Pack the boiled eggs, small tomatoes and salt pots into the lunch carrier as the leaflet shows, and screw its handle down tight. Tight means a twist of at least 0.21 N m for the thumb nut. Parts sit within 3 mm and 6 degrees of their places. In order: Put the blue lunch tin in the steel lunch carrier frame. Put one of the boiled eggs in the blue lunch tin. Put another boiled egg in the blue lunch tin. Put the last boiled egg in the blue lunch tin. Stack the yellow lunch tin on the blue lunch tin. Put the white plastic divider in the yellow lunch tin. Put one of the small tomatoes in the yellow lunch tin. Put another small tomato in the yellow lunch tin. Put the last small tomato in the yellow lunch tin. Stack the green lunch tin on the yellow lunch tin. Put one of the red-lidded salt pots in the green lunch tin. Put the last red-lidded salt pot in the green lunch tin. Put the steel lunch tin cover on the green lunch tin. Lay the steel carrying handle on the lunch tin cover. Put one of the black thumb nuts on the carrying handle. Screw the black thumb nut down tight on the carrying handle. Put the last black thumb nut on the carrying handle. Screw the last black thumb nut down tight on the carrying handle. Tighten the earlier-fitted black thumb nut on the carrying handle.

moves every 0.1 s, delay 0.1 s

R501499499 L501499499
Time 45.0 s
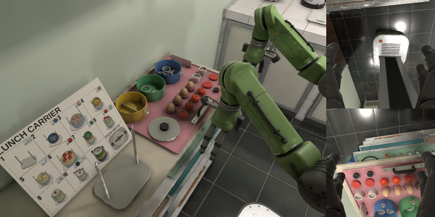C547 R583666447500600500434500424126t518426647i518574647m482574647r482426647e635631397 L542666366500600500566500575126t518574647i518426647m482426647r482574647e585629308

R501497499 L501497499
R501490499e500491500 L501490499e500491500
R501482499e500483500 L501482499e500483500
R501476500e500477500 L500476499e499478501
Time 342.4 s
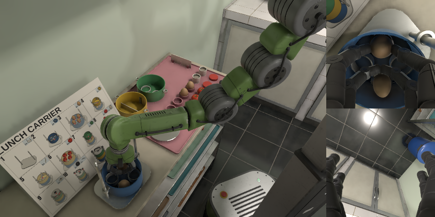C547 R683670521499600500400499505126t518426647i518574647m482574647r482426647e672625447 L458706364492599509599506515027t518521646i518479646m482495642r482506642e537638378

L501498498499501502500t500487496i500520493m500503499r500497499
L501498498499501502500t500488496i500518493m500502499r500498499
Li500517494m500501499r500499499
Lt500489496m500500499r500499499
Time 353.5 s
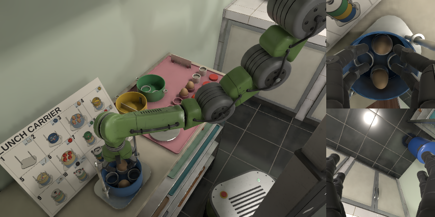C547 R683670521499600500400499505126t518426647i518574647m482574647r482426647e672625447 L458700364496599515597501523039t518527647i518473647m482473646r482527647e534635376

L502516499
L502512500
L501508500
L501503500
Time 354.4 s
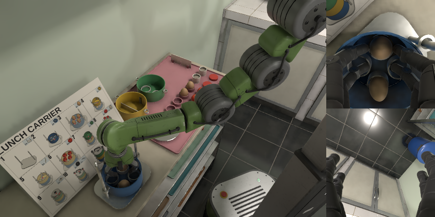C547 R683670521499600500400499505126t518426647i518574647m482574647r482426647e672625447 L458706364496599516597500524037t518526647i518473647m482474646r482526647e534636376

Lt500493498i500510497m500510497r500490497
Lt500487496i500518494m500516495r500484495
Lt500481493i500525490m500523491r500477491
Lr500483493
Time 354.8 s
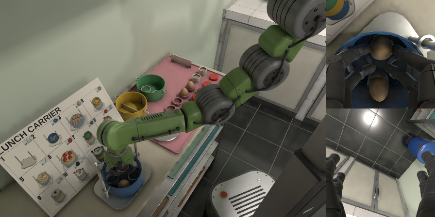C547 R683670521499600500400499505126t518426647i518574647m482574647r482426647e672625447 L458707364496599516597500524029t518523646i518478646m482487643r482512643e534636376

Lt500480493i500526490m500512495r500489495
Lm500509497
hold
Li500527489
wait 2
L501498499
L501496499
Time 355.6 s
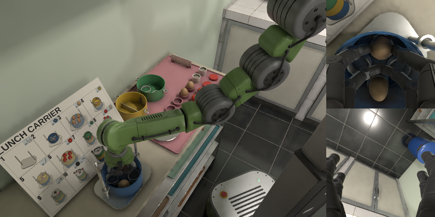C547 R683670521499600500400499505126t518426647i518574647m482574647r482426647e672625447 L458706364496599516597500524027t518521646i518478646m482494641r482506641e534636376

L502496499502501502500
L503498499504503503500
L503500498505503503500
L502501498504503503500
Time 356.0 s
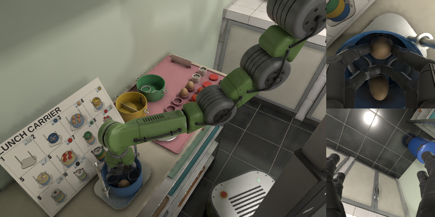C547 R683670521499600500400499505126t518426647i518574647m482574647r482426647e672625447 L458706364494598519598502521027t518521646i518478646m482494641r482506641e535637376

hold
L501500499501501501500
L501499499
hold
